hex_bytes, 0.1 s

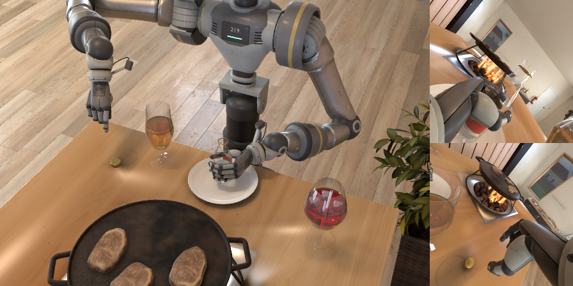R -302 907 1174, 0 100 0, 1 0 -100, 29, tips 12 11 104, 13 68 105, 5 36 62, -8 34 56, -18 33 50. L -9 985 1095, -100 3 8, 8 2 100, 14, tips 14 -24 102, 18 -54 103, 4 -47 102, -10 -52 101, -23 -66 91. Camera 1069, 0 64 77, 100 0 0

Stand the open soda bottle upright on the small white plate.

800800800800800800A498008008008008008008008008008008008008008008007D78067F7800800800FE3800800800800800800800800800800800800800800800
